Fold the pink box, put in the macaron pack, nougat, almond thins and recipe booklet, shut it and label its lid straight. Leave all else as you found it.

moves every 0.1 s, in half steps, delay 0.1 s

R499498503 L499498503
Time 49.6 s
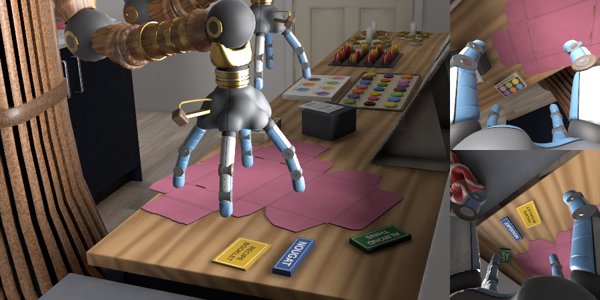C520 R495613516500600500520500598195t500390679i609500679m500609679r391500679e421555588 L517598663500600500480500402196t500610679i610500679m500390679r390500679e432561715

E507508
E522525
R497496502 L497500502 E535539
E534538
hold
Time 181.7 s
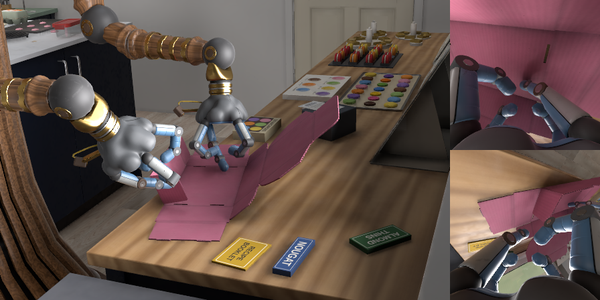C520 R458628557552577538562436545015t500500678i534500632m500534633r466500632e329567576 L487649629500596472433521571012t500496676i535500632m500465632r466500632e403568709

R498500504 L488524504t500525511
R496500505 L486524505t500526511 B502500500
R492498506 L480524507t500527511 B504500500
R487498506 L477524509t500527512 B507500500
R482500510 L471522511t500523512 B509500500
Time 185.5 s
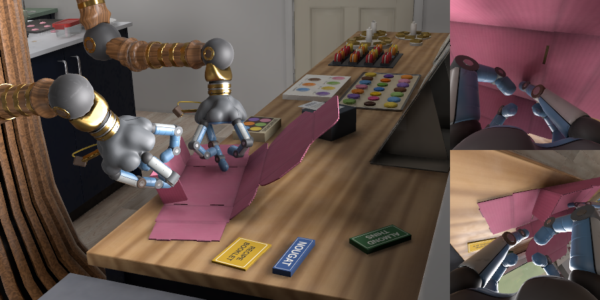C520 R458628557552577538562436546015t500500678i534500632m500534633r466500632e340582594 L487649630500596471433521571009t500494675i535500632m500465632r466500632e403582711

Re497536482 Lt500527513e503538498
Re497536482 Lt500528513e505540497
Re498536480 Lt500527513e505540497
R500498500e497536478 Le504540495
Re497536478 Lt500528512e504540495
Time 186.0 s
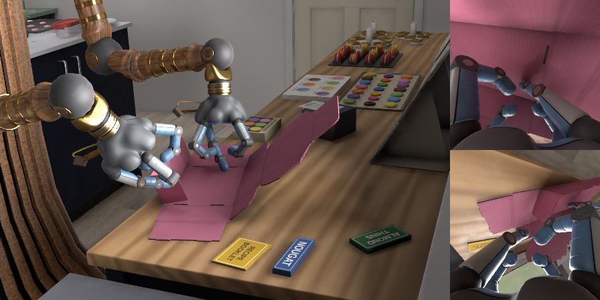C520 R458628557552577538562436546015t500500678i534500632m500534633r466500632e339593591 L487649630500596471433521571010t500495676i535500632m500465632r466500632e403592711

Re497536478 Lt500529513e507538495
Re498534477 Lt500530513e507538495
R500500503e498534477 Lt500529513e507538495
Re497534475 Le507538495
Re499532474 Le507536495
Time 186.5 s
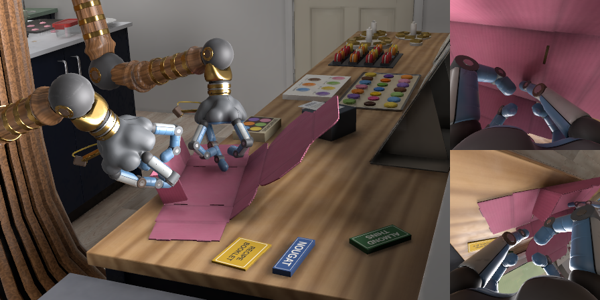C520 R458628557552577538562436546015t500500678i534500632m500534633r466500632e338603586 L487649630500596471433521571010t500495675i535500632m500465632r466500632e405603710

Re500526478 Lt500528513e507532495
Re499522481 Lt500530513e505526497
Re500518483 L492524503t500528513e505522497
Lt500529513
R500502503e500510490 Lt500527513e502512499
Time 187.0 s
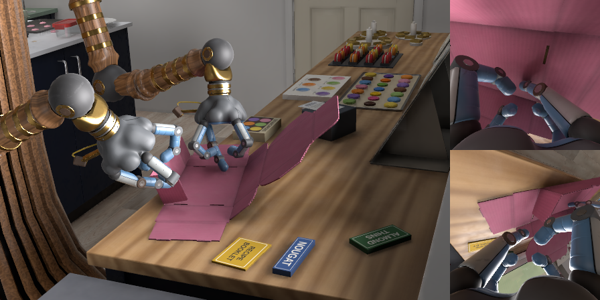C520 R458628557552577538562436546015t500500678i534500632m500534633r466500632e338610580 L487649630500596471433521571011t500495675i535500632m500465632r466500632e407612709

Lt500529513
hold
Lt500530513
Lt500531513
hold
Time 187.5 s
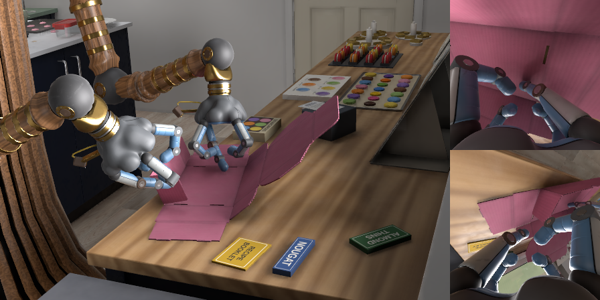C520 R458628557552577538562436545015t500499678i534500632m500534633r466500632e338612579 L487649630500596471433521571010t500495675i535500632m500465632r466500632e407613709

Lt500530513
R501498502 L491524504t500527513
R509500496502496499500
R521502488505490497500
R532504483508484494500 L492526503t500526513
R542504480510482490500
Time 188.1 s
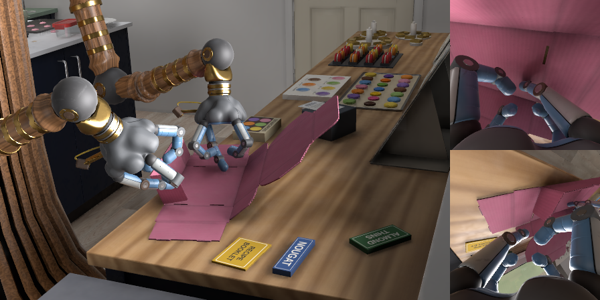C520 R461628556551576541560435547015t500499678i534500632m500534633r466500632e339610574 L487650630500596471433521571010t500495675i535500632m500465632r466500632e407613709

R549506480512480489500 Lt500525512
R552510481512478489500 Lt500528513
R553514482512478489500 Lt500529513
R553516485512478489500
R553516485514478488500 Lt500530513
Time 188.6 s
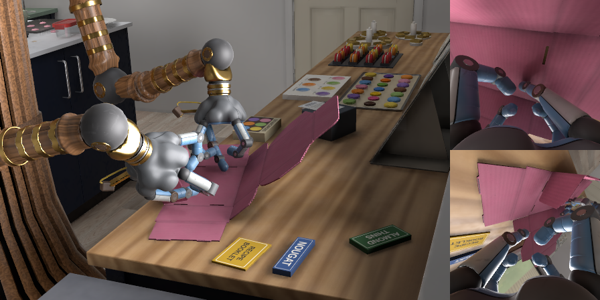C520 R474631551546566559544425550015t500499678i534500632m500534633r466500632e349599554 L487649630500596471433521571009t500494675i535500632m500465632r466500632e407613709

R554516487512478489500
R556520493510482490500 Lt500528513
R557528497507486493500
R554536501505490494500 Lt500527513
R551542503504492495500 Lt500527513
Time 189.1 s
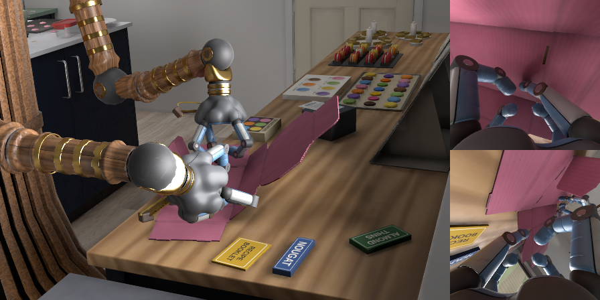C520 R489636548538555575527416547015t500499678i534500632m500534633r466500632e371585544 L487650630500596471433521571010t500495675i535500632m500465632r466500632e407613709

R543538509502494496500 Lt500526513
R536526516502494496500
R523514530500494497500 Lt500526513
R514504541 Lt500528513
R505500543e480524507 Lt500529513
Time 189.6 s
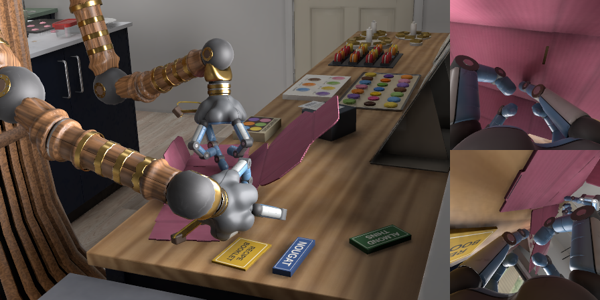C520 R500644552534550580520413545015t500499678i534500632m500534633r466500632e391575546 L487649630500596471433521571009t500494675i535500632m500465632r466500632e407613709

R500498539500502500500t500501500 L491524501
R499496523 Lt500530513
R500498510t500502500 Lt500531513
Rt500501500 Lt500532514
R498498504 Lt500529513
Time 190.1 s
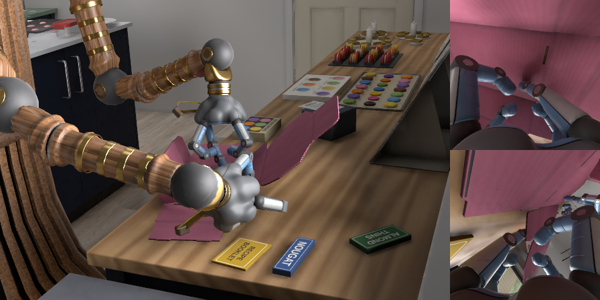C520 R501644559534550579520413546014t500500679i534500632m500534633r466500632e387580548 L487649630500596471433521571010t500495675i535500632m500465632r466500632e407614709

hold
Lt500528513
hold
R496496498 L492524503t500527513
R491492494 Lt500528513
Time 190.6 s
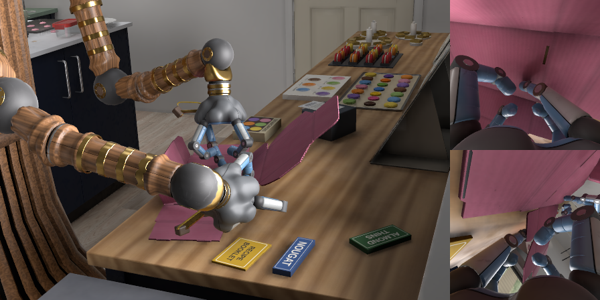C520 R501644559534550580520413546014t500500679i534500632m500534633r466500632e386581548 L487649630500596471433521571010t500495675i535500632m500465632r466500632e407614709

R485488496
R480482499
R476480504 Lt500527513
R474480508t500500499
R473480514
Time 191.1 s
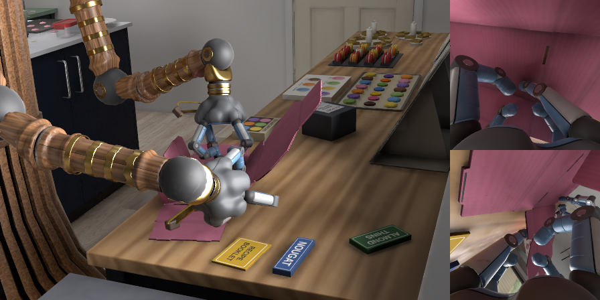C520 R496640558535550579520413546014t500500679i534500632m500534633r466500632e380584547 L487649630500596471433521571010t500495675i535500632m500465632r466500632e407614709

R474480518 Lt500526513
R478482520 Lt500527513
R481482525 Lt500529513
R486482529t500502499e482510505 Lt500528512
R491486533 Lt500529513
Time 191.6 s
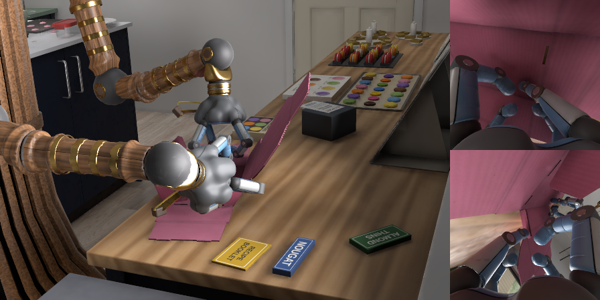C520 R490635564535550579520414546016t500499679i534500632m500534633r466500632e370590549 L487649630500596471433521571009t500494675i535500632m500465632r466500632e407614709

R497488534 Lt500531513
R501492536t500503499 Lt500531514
R504496537
R505498538 Lt500530513
R505500535t500501500 Lt500532513
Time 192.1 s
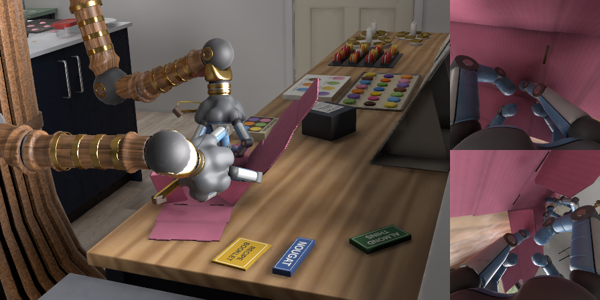C520 R490633573535550579520413546013t500501678i534500632m500534633r466500632e367593552 L487649630500596471433521571010t500495675i535500632m500465632r466500632e407613709

R508500529 Lt500531513
R508502521 Lt500527513
R508502519t500499500 Lt500533515
R506502513t500499500 Lt500531515
Lt500530514
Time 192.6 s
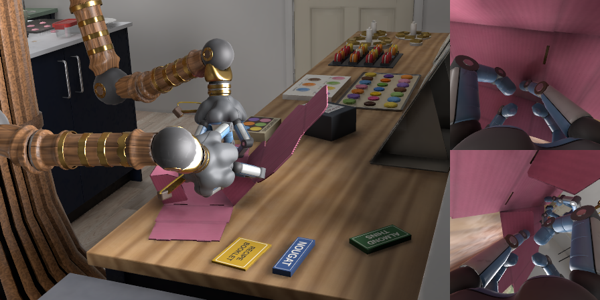C520 R492633579534550580520413546013t500501678i534500632m500534633r466500632e368595555 L487650630500596471433521571012t500496675i535500632m500465632r466500632e407613709

Rt500499501 Lt500528513
Rt500499501 Lt500524512
Rt500498501 Lt500522512
Lt500525512
R497498500
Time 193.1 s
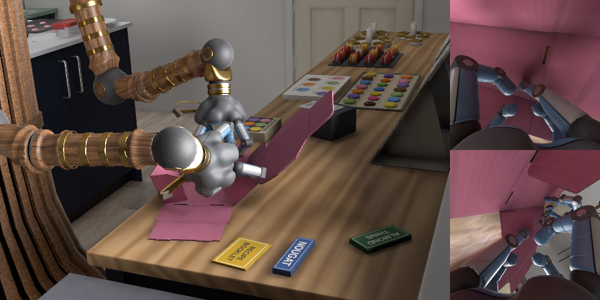C520 R492633579534550580520413546014t500500679i534500632m500534633r466500632e368595555 L487649630500596471433521571009t500494675i535500632m500465632r466500632e407613709

R492498489 Lt500528513
R488496476 Lt500523512
R485492469e496490481 Lt500522512
R486490463502502506500 L492526503t500525512
R486490459507506517500
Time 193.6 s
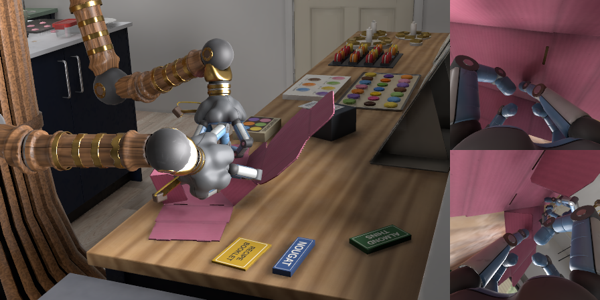C520 R489632573534550579521413545015t500499679i534500632m500534633r466500632e367594553 L487650630500596471433521571009t500494674i535500632m500465632r466500632e407613709

R487490458510510525500 Lt500528513
R489488459511512529500t500501500 Lt500527513
R489488471511512529500 Lt500529513
R490488482511512529500
R491488491511512529500
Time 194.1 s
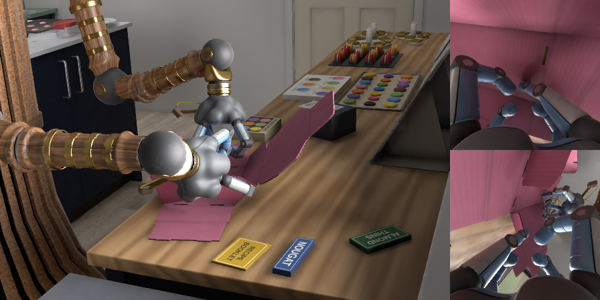C520 R486629562531550581546418533014t500500679i534500632m500534633r466500632e368590547 L487650630500596471433521571010t500494674i535500632m500465632r466500632e407613709

R492488496511510529500e509484484
R492490496511510529500 Lt500528514
R491490494511512529500 Lt500527514
R490492497512512528500 Lt500526514
R492490496512512528500 Lt500525513
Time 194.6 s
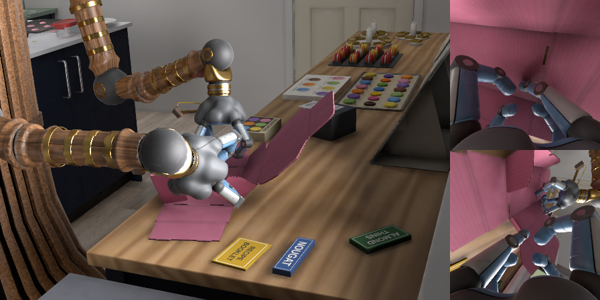C520 R483627560526549583571432518014t500500679i534500632m500534633r466500632e369587544 L487650630500596471433521571010t500495674i535500632m500465632r466500632e407614709

R492490496511512529500 Lt500524512
R492492499511512529500
R492492499511512529500 Lt500523512
R493492497511510529500 Lt500522512
R493492497512510528500e509486489 Lt500523512
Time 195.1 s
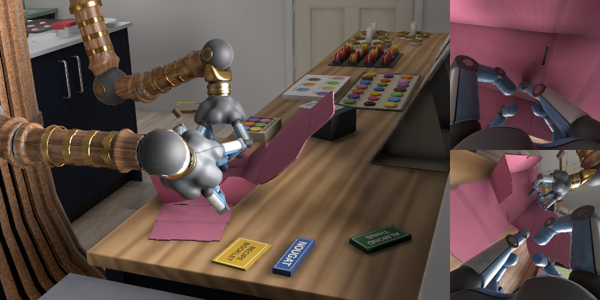C520 R481624559523547586589454502014t500500679i534500632m500534633r466500632e370586544 L487650630500596471433521571008t500493674i535500632m500465632r466500632e407614709

R494492499512512528500 Lt500525512
R493494497511512529500 Lt500526512
R493496500511512529500
R494494502512512528500 Lt500528513
R497494502512512528500 Lt500525513
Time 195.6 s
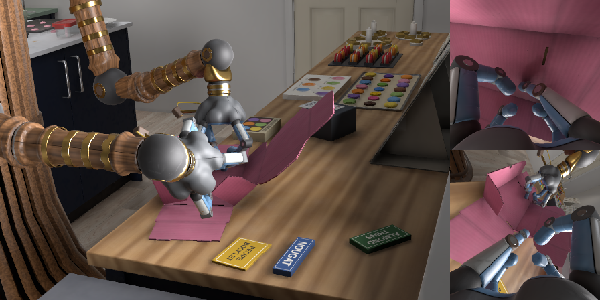C520 R479623558520543588597481487014t500500679i534500632m500534633r466500632e371584542 L487650630500596471433521571009t500493674i535500632m500465632r466500632e407614709

R497496502511512529500
R498498501511512529500
R498500501511512529500 Lt500528513
R500500503511512529500
R500500503512512528500e507492495 Lt500529513
